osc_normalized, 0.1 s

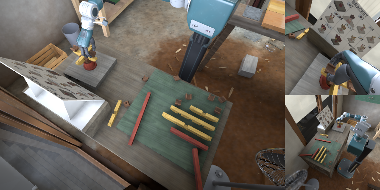R 527 -443 1033, 0 0 -100, 98 18 0, 30, tips 15 24 124, 24 68 125, 6 69 125, -10 42 56, -22 42 51. Base. Camera 862 174 1707, -38 -28 -88, -59 81 0

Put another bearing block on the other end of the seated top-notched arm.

[-0.003, 0.006, -0.004, 0.007, -0.003, -0.021, 0.69, 0.000, 0.000, 0.000, 0.000, 0.000, 0.000, 0.000, 0.000, 0.000, 0.000, 0.000, 0.000, 0.000, 0.000, 0.000, 0.000, 0.000, 0.000]
